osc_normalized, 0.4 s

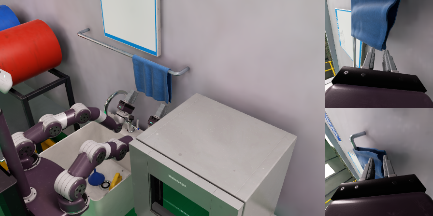R 731 -134 1237, 70 2 71, 71 3 -70, 26. L 726 91 1237, 71 -4 70, 70 -4 -71, 26. Camera -392 -1087 2308, 61 53 -59, 65 -76 -1

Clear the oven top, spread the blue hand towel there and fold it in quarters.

[0.098, 0.001, 0.095, 0.000, -0.002, -0.005, 0.44, 0.087, 0.006, 0.086, 0.000, 0.000, 0.000, 0.45]
